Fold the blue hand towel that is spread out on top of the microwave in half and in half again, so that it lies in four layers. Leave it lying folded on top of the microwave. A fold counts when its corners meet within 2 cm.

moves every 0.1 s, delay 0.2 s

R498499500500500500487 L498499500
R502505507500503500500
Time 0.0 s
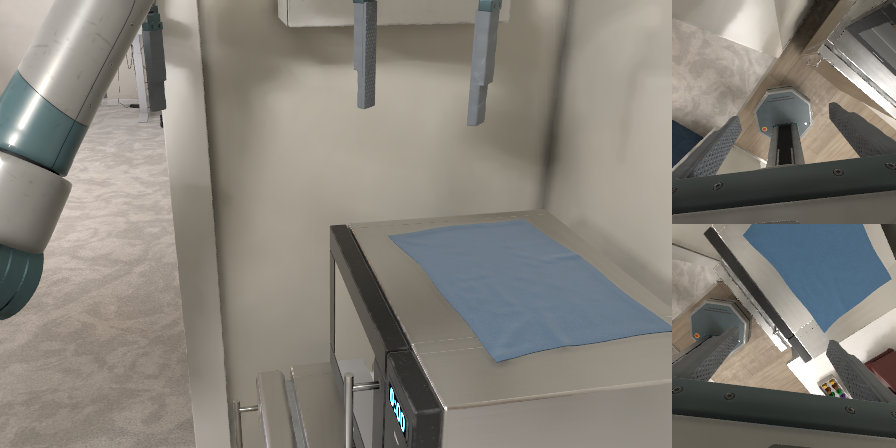C523 R525548439500600500583500444128e445498464 L420562513500600500583500444128e345511550

R508515519500507500483
R514525532500511500500
R519532542500513500484e515528527 L499500500
R520536546500515500500e516530527
R521537547500515499485e516531526
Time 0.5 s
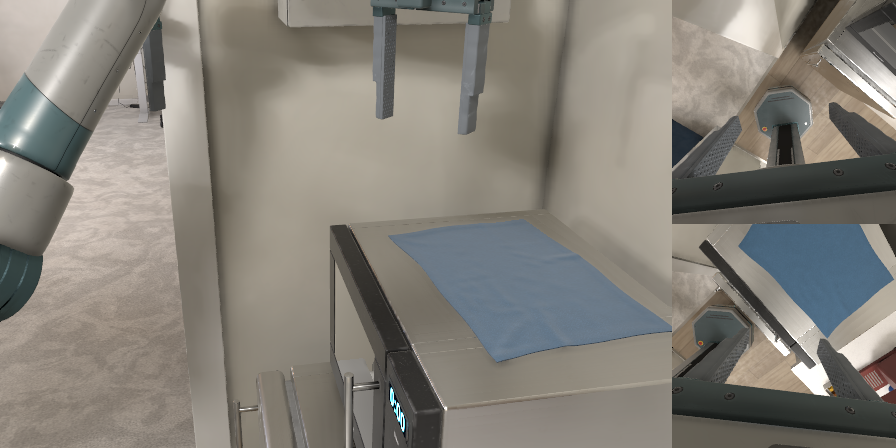C523 R530557449500600500575500434084e449504470 L420562513500600500583500444128e345511550

R520538546500516499500e516532525
R520537545501515499484
R520538545501516500500
R520539545501515500484
R520540545501516500500
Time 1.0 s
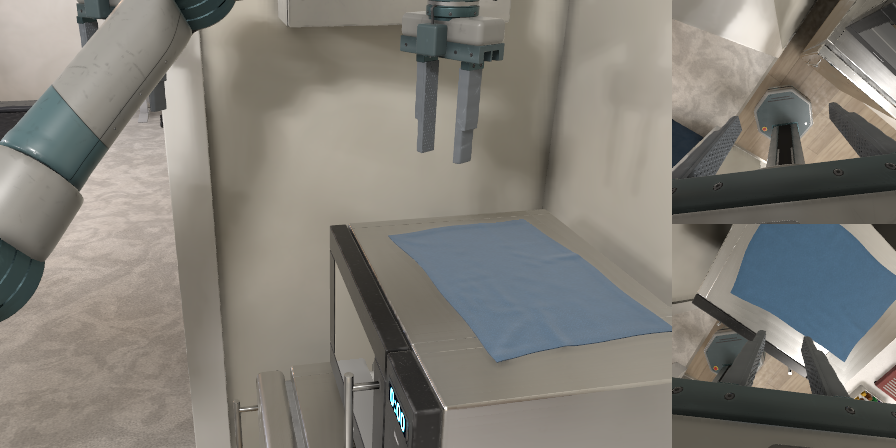C523 R538571467500600500560500420053e455516480 L420562513500600500583500444128e345511550

R520540545500515499493
R520540544500516499500
R519540543501515499500
R519542542501515499500e522535506
R518543540501514499500
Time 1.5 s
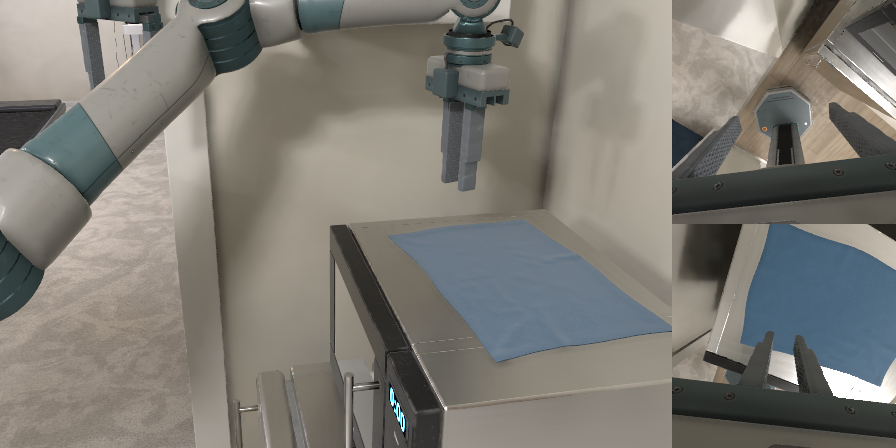C523 R548590488500600499538499408030e463532487 L420562513500600500583500444128e345511550

R515542535501511500500
R511537526501507499500
R506527516
hold
R499504502
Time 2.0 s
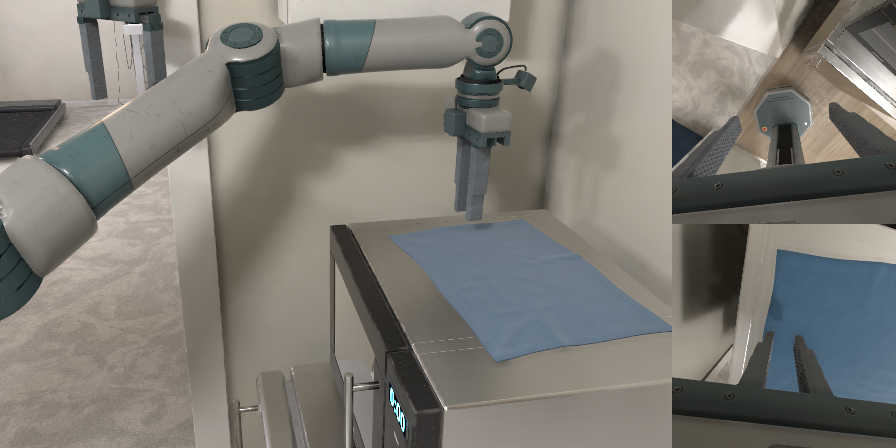C523 R554605499500600500527500404030e469544489 L420562513500600500583500444128e345511550

hold
hold
hold
hold
hold
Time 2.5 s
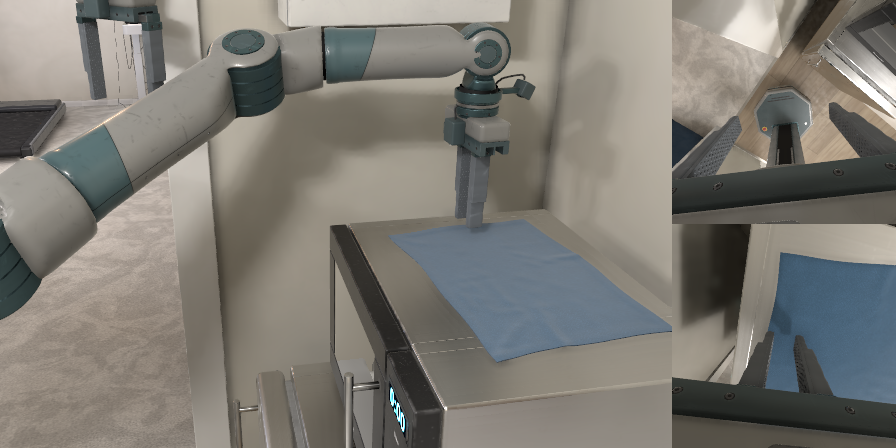C523 R554607500500600500527500404030e469545489 L420562513500600500583500444128e345511550

R497497499
R496497499
hold
hold
R498498500
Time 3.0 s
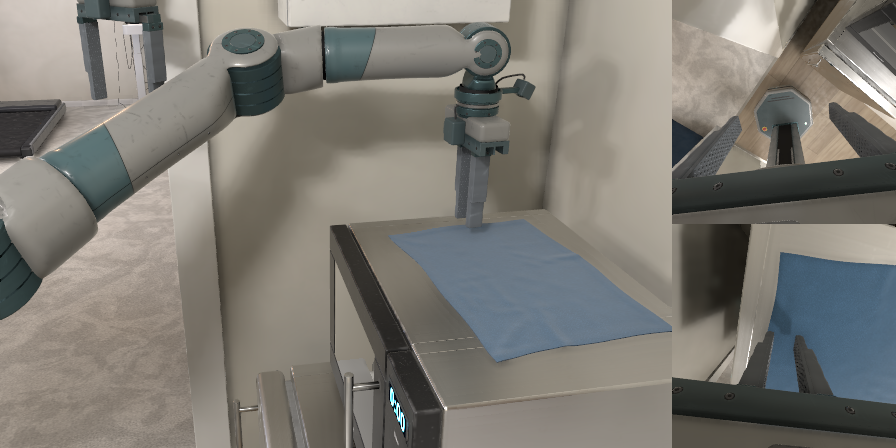C523 R554607500500600500527500404030e469545489 L420562513500600500583500444128e345511550

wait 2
R498499499
R496500499
R495502498
R494503499
R493504498
R494505498
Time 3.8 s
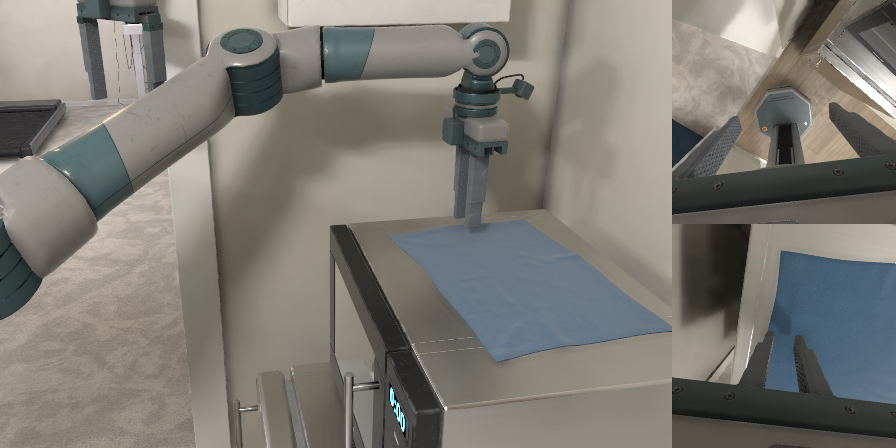C523 R553607500500600500527500404030e468545490 L420562513500600500583500444128e345511550

R495505498
R497506499
R498506500
R498506500
R498505500
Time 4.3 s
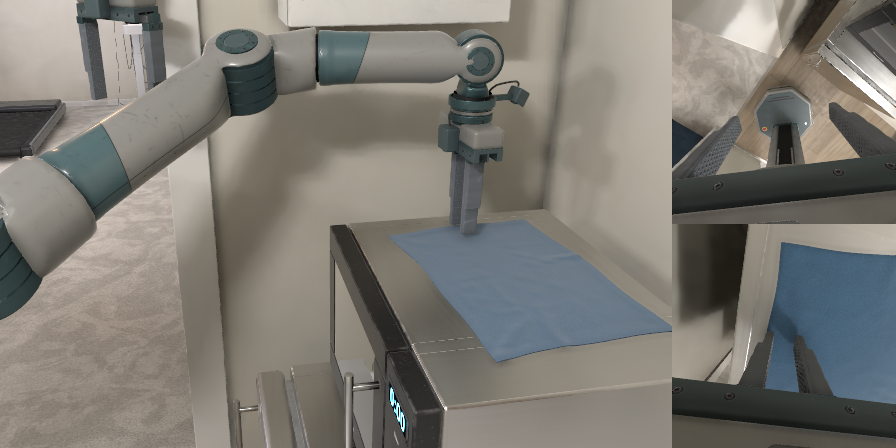C523 R552610499500600500527500404030e466546492 L420562513500600500583500444128e345511550

R498505499
R498499499
hold
hold
hold
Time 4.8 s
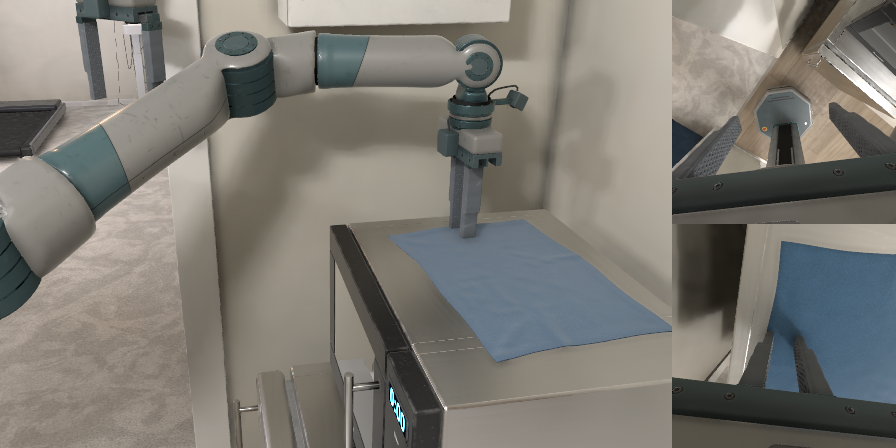C523 R552611499501600500527500404030e466546492 L419562513500600500583500444128e345511550

hold
R498499500
R498499500500500500490
R498500500500500500490
R498501499500500500490
hold
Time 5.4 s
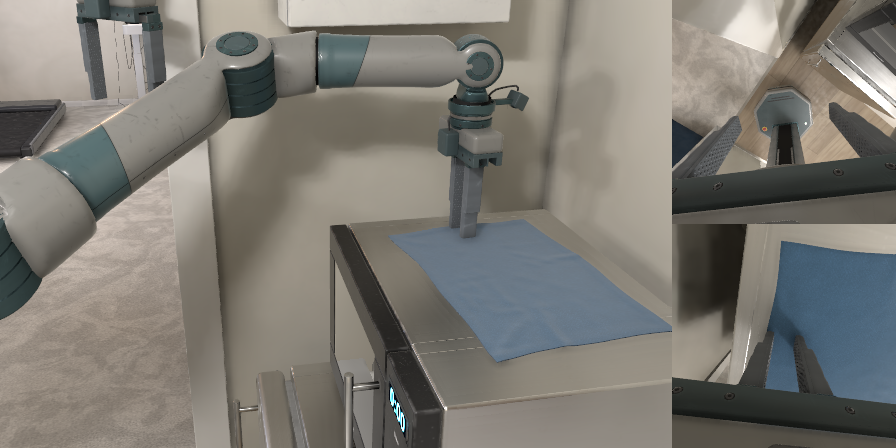C523 R552611499500600500527500404020e467546492 L420562513500600500583500444128e345511550

hold
hold
R499502500500500500506
hold
R499502500500500500492
R498502500500500500492
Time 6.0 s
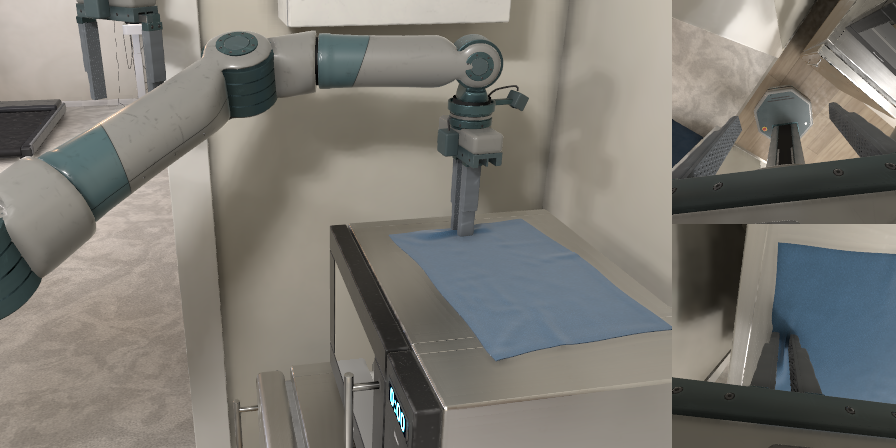C523 R552611499500600500527500404016e467546492 L420562513500600500583500444128e345511550

R498502499499500500495
hold
hold
hold
hold
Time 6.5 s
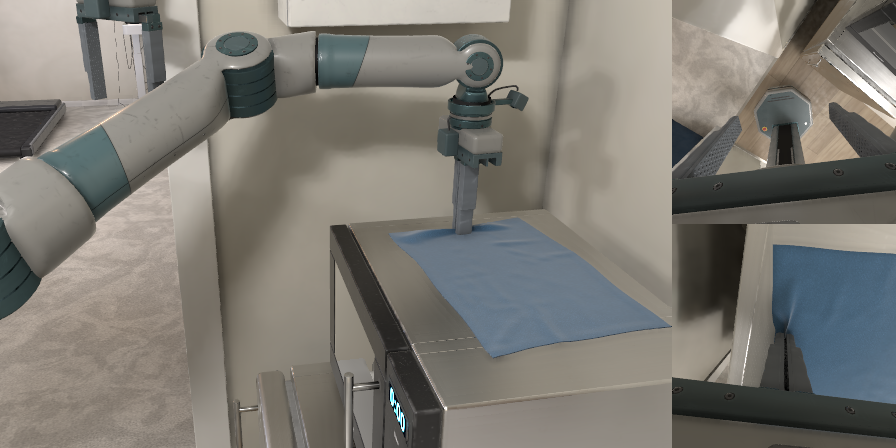C523 R552611499500600500527500404002e467546492 L420562513500600500583500444128e345511550

hold
R502488487
R506475475501500500500
R510462462503500501500
R511457457505500501500
R511457455506500502500
R511459456507500502500
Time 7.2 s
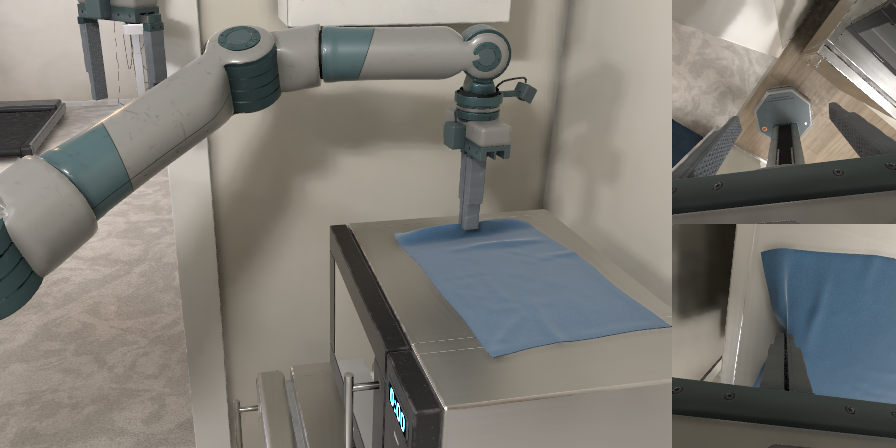C523 R555603492500600501527501404002e470540486 L420562513500600500583500444128e345511550

R511461456507500502500
R512464454508500502500
R512468452508500502500
R513475449509500503500
R513488447509500503500
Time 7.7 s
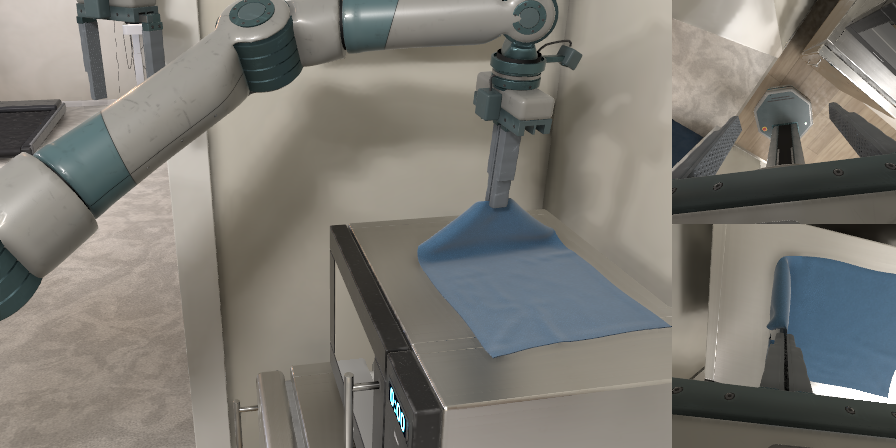C523 R561586471496599513527513405002e479531470 L420562513500600500583500444128e345511550

R514502446510500503500e526498450
R513516448510500502500
R513525451509500502500
R512531453508501502500
R511534454508501502500
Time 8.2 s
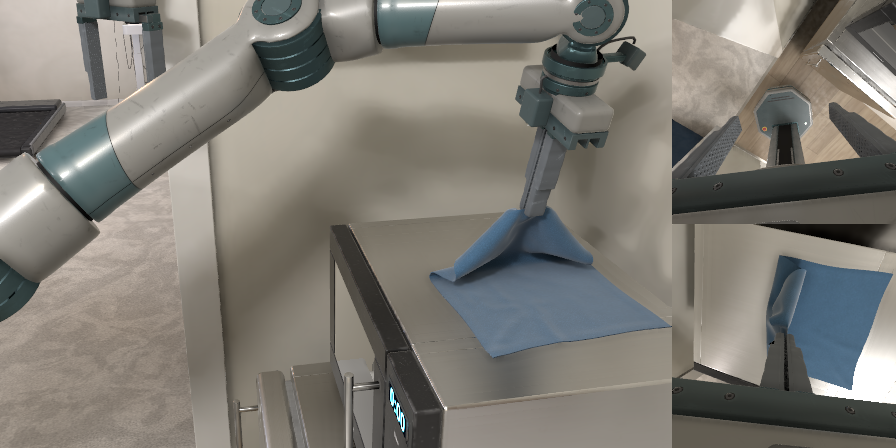C523 R567586451493596525526526407002e489529450 L420562513500600500583500444128e345511550

R511535455507500502500
R511536456506500501500
R510534459504500501500
R509530464
R505519476
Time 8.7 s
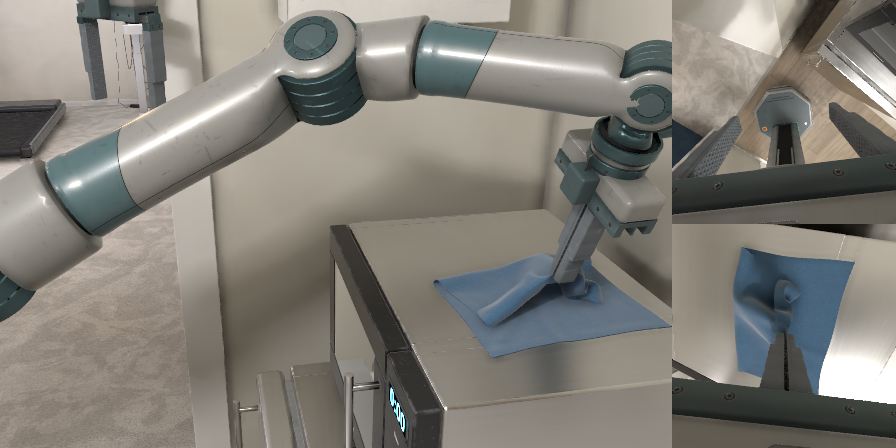C523 R573602431490593536525537410002e499537434 L420562513500600500583500444128e345511550

hold
R498501496
hold
hold
hold
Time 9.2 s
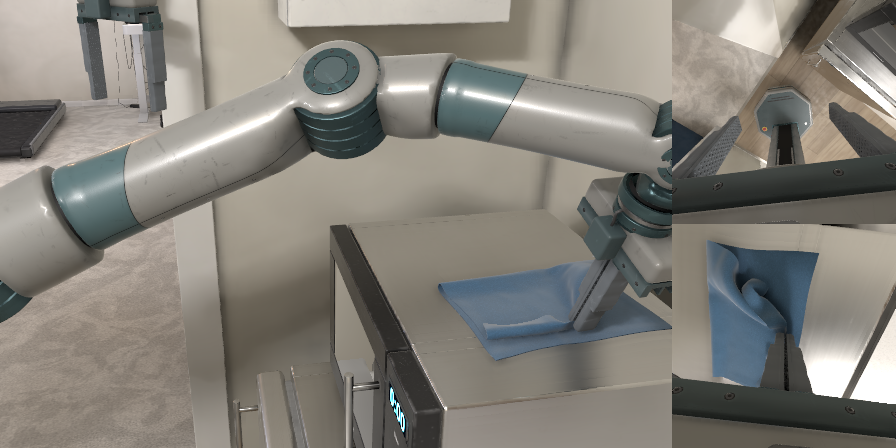C523 R574608425490593536524538411002e501541430 L420562513500600500583500444128e344511550

hold
hold
R498497500500500500528
R498495500
R500488496500499499500
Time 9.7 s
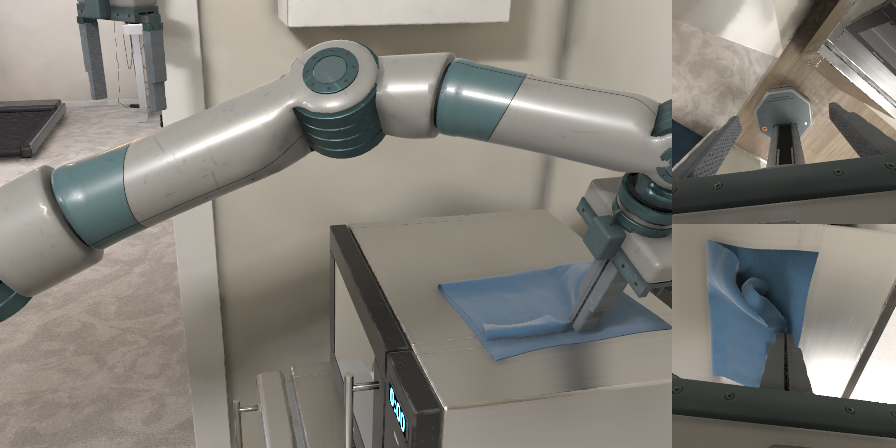C523 R574608424489593536524538411002e501541430 L420562513500600500583500444128e345511550

R502482493499498498500
R504478498496493496500
R505479507493489493500
R505482518491485491500
R504486525489484490500
